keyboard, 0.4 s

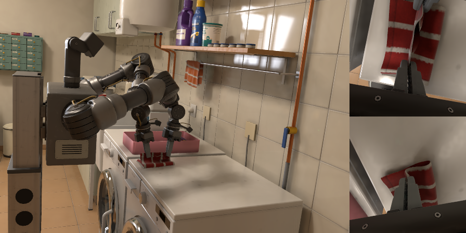R 8 478 1598, -11 99 -10, 43 -4 -90, 3. L -87 478 1551, 22 97 7, 44 -4 -90, 4. Base. Camera 1375, 2 18 98, 100 -8 0

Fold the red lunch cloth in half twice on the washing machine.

R> a7 f13 w12 k1 l1 z3 L> a7 f13 w11 k1 l1 z3
